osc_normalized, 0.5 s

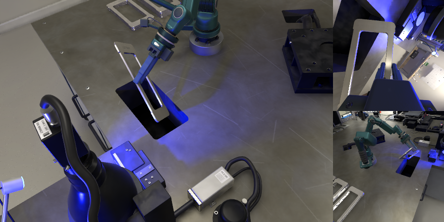R 405 -178 965, 50 -54 -67, 75 -11 65, 20. Camera 983 69 1547, -61 -18 -77, -18 98 -9

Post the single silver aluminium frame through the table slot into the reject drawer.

[-0.062, -0.029, -0.523, -0.265, 0.191, 0.174, 0.99]
